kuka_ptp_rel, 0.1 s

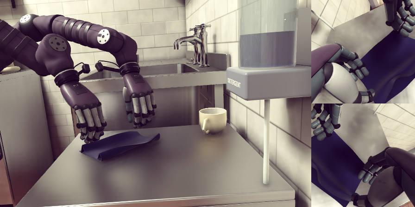R joints -75 50 -47 107 -17 38 87, 555 24 58, -8 9 -99, 78 -61 -12, 32, tips 15 18 140, 21 66 141, 4 65 141, -13 66 136, -27 69 121. L joints 16 43 39 83 -27 49 -37, 673 124 59, -8 9 -99, -47 87 11, 32, tips 15 -19 140, 21 -65 141, 4 -65 140, -13 -66 136, -27 -68 121. Torso joints 323. Camera 751 -675 281, -1 98 -21, 100 -1 -7

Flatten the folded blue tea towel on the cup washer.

R: PTP_REL {A1 3.44, A2 -1.73, A3 2.63, A4 -1.83, A5 1.82, A6 2.02, A7 -2.71}
R: GRIP(32.7)
L: PTP_REL {A1 -2.46, A2 1.71, A3 -1.05, A4 -3.52, A5 -1.44, A6 4.67, A7 1.29}
